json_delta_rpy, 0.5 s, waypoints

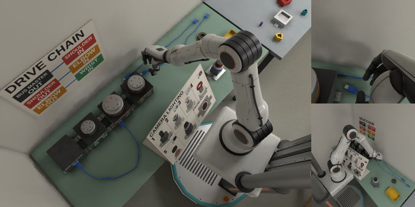R 646 -101 45, 15 30 -94, 89 -45 0, 17, tips 24 40 155, 24 94 157, 9 62 105, -14 57 94, -31 56 85. Base. Camera 233 398 1245, 20 -27 -94, -82 -57 -1

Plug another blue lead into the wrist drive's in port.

{"arm": {"position": {"x": 7.8, "y": 17.2, "z": -28.3}, "rotation": {"roll": -0.1, "pitch": -1.4, "yaw": 1.0}, "thumb": {"thumb_x": -0.1, "thumb_y": 0.1, "thumb_z": 0.0}, "index": {"index_x": 0.4, "index_y": 0.1, "index_z": -0.7}, "middle": {"middle_x": 0.0, "middle_y": 0.1, "middle_z": 0.2}, "ring": {"ring_x": 0.0, "ring_y": -0.5, "ring_z": -0.3}, "little": {"little_x": 0.2, "little_y": 0.0, "little_z": 0.1}}, "base": {"forward": 0.1, "left": -0.2, "turn_left": 0.0}}
